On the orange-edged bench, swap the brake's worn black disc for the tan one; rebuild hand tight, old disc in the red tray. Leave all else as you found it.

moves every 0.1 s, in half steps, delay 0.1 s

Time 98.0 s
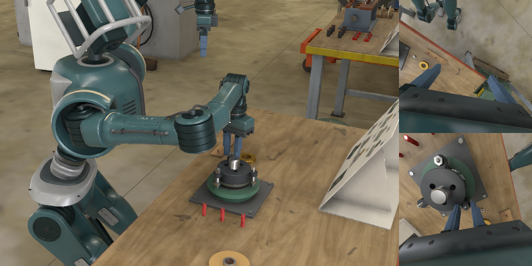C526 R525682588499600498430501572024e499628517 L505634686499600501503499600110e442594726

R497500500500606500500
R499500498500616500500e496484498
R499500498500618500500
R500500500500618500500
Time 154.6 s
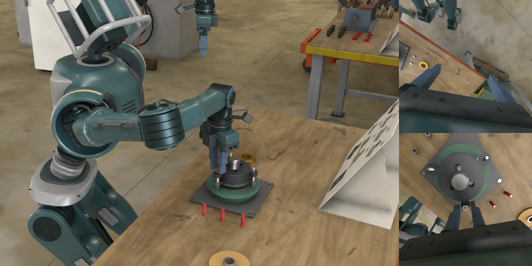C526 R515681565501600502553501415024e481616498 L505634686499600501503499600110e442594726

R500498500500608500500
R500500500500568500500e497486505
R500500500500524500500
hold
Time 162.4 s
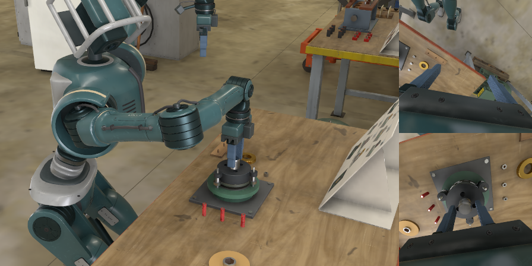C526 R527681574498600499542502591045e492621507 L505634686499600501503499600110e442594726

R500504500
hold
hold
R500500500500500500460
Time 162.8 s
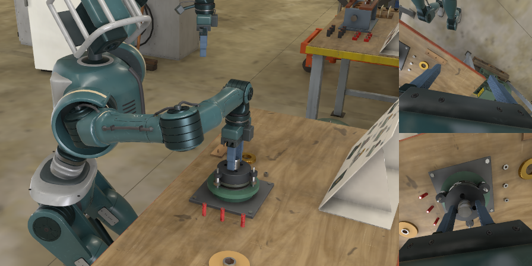C526 R527682574498600499542502591045e492622507 L505634686499600501503499600110e442594726

R500500500500500500460
R500500500500500500461
hold
hold
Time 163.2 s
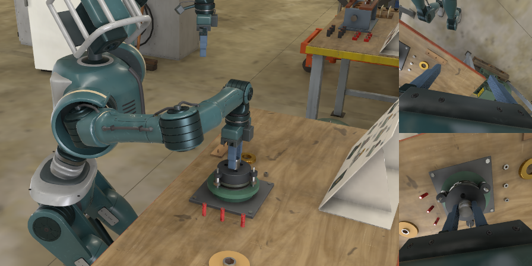C526 R527682573498600499542502591030e492622507 L505634686499600501503499600110e442594726

hold
R501494502
R501482502
R500472503
R500466503502500499500
R498468501
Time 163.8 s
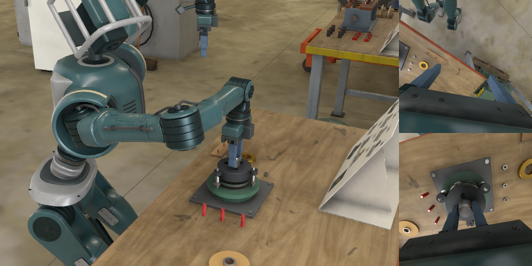C526 R527679574497600499542502591030e492621507 L505634686499600501503499600110e442594726

R498462501
R498468501
hold
hold
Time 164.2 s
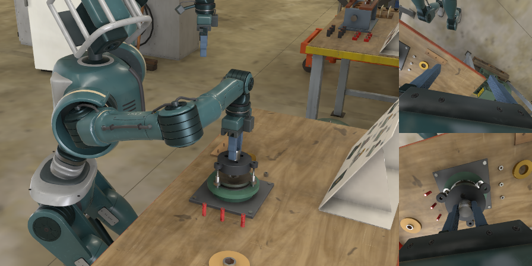C526 R527675574497600500542501591030e491619507 L505634686499600501503499600110e442594726

hold
R498468501
R496446495
R482448468e471480473
R466468434e451494444
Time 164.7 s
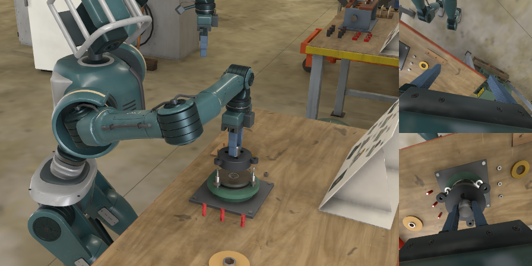C526 R526670573498600500542501591030e490617507 L505634686499600501503499600110e442594726

R454486415e439512428
R454498415e435518429
R454508418e432522435
R455514419e429528440
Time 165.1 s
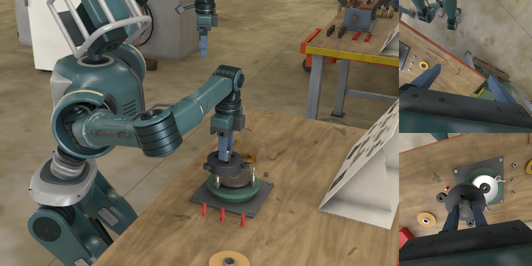C526 R518667557498600500542501591030e478619493 L505634686499600501503499600110e442594726

R458520417e424534444
R461524414e421540450
R463530415e419540457
R465538421e421540465
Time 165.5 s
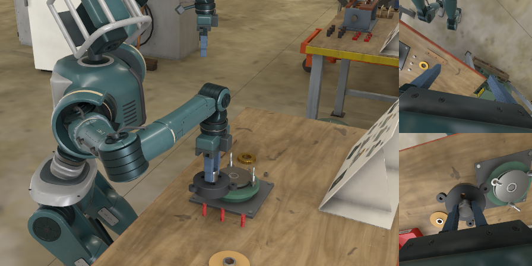C526 R509673538498600500542501591030e461627481 L505634686499600501503499600110e442594726

R467544433e429540474
R468548443e436538482
R476546457e446528487
R483542472
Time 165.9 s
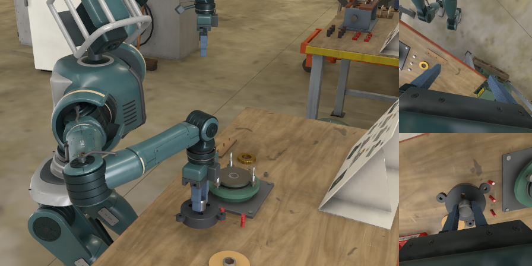C526 R502685523498600500542501591030e444636474 L505634686499600501503499600110e442594726

R491532484
R495524494
R499516498
R500508500
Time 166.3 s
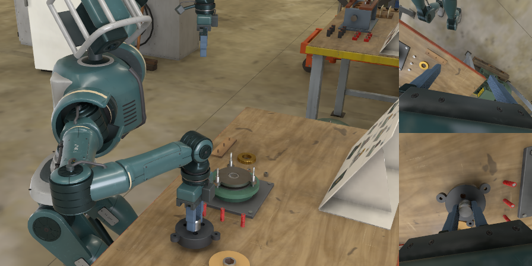C526 R499695518498600500542501591030e439640473 L505634686499600501503499600110e442594726

R500500500
hold
hold
R498500501500500500540
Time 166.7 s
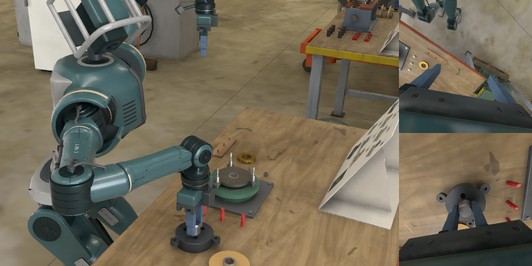C526 R499697518498600500542501591030e439640473 L505634686499600501503499600110e442594726

R498500501500500500540
R497502500501500502540
R499502498501500502540
R500502500500500500540
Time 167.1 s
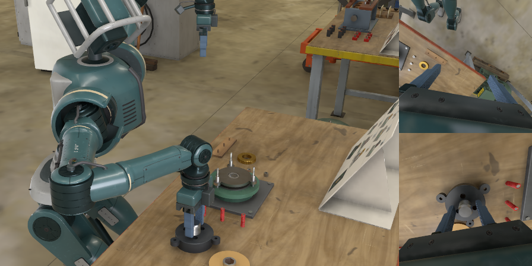C526 R499697518498600500542501591052e439640473 L505634686499600501503499600110e442594726

R500500500500500500540
R500500500500500500540
hold
hold
